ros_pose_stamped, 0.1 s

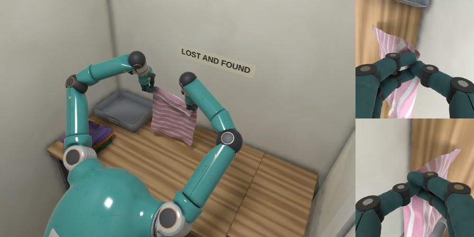R 602 9 1117, 51 11 -85, -83 -18 -53, 0, tips 0 -1 141, 12 -1 142, -12 7 146. L 552 229 1158, 52 11 -85, 83 18 53, 0, tips 0 3 142, 12 -6 144, -12 -6 145. Base. Camera -332 -502 1885, 65 42 -63, 57 -82 4
right_pose: {position: {x: 0.6023, y: 0.0091, z: 1.1166}, orientation: {x: -0.748, y: 0.605, z: -0.171, w: 0.213}}
right_gripper: {position: 0.0000}
right_thumb: {thumb_x: 0.0000, thumb_y: -0.0011, thumb_z: 0.1410}
right_index: {index_x: 0.0115, index_y: -0.0010, index_z: 0.1423}
right_middle: {middle_x: -0.0115, middle_y: 0.0070, middle_z: 0.1462}
left_pose: {position: {x: 0.5525, y: 0.2288, z: 1.1581}, orientation: {x: 0.605, y: 0.747, z: 0.215, w: 0.172}}
left_gripper: {position: 0.0000}
left_thumb: {thumb_x: 0.0000, thumb_y: 0.0033, thumb_z: 0.1419}
left_index: {index_x: 0.0115, index_y: -0.0063, index_z: 0.1444}
left_middle: {middle_x: -0.0115, middle_y: -0.0056, middle_z: 0.1445}
base: {forward: 0.0000, left: 0.0000, turn_left: 0.000}

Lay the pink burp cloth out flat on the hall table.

right_pose: {position: {x: 0.6024, y: 0.0088, z: 1.1166}, orientation: {x: -0.748, y: 0.605, z: -0.171, w: 0.213}}
right_thumb: {thumb_x: 0.0000, thumb_y: 0.0176, thumb_z: 0.1283}
right_index: {index_x: 0.0115, index_y: -0.0142, index_z: 0.1349}
right_middle: {middle_x: -0.0115, middle_y: -0.0157, middle_z: 0.1339}
left_pose: {position: {x: 0.5526, y: 0.2287, z: 1.1581}, orientation: {x: 0.605, y: 0.747, z: 0.215, w: 0.172}}
left_thumb: {thumb_x: 0.0000, thumb_y: -0.0176, thumb_z: 0.1275}
left_index: {index_x: 0.0115, index_y: 0.0112, index_z: 0.1353}
left_middle: {middle_x: -0.0115, middle_y: 0.0122, middle_z: 0.1353}
